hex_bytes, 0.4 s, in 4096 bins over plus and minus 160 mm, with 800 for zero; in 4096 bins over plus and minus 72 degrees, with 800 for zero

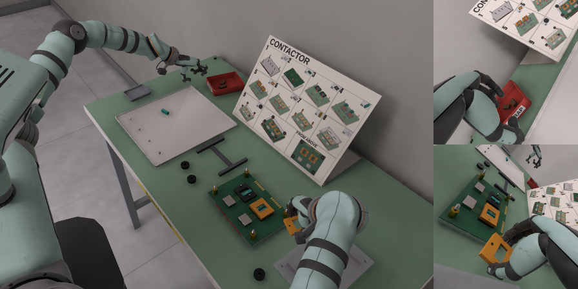R 193 706 443, 0 100 0, -28 0 96, 38, tips 13 14 105, 17 64 105, 4 65 106. L -75 697 1048, 26 96 9, -93 27 -24, 24, tips 13 -14 90, 13 -65 91, 5 -37 62. Base. Camera 1647, 0 70 71, 100 0 0

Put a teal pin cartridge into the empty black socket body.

7FF800801800800800B728008008008008008008008008008CE9EB783783864984B17800800800800800800800800800800800800
